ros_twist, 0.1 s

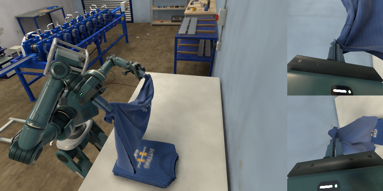R 423 -286 1393, 70 0 -71, -71 0 -70, 5. L 418 211 1251, 69 -71 10, 22 8 -97, 3. Base. Camera 718 -745 1817, -26 77 -58, 96 27 -7

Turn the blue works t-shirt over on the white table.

right_twist: {linear: {x: 0.000, y: 0.000, z: 0.000}, angular: {x: 0.00, y: 0.00, z: 0.00}}
right_gripper: {position: 0.000}
left_twist: {linear: {x: 0.003, y: 0.010, z: 0.011}, angular: {x: 0.54, y: -0.45, z: 0.08}}
left_gripper: {position: 0.000}
cmd_vel: {linear: {x: 0.000, y: 0.000}, angular: {z: 0.00}}
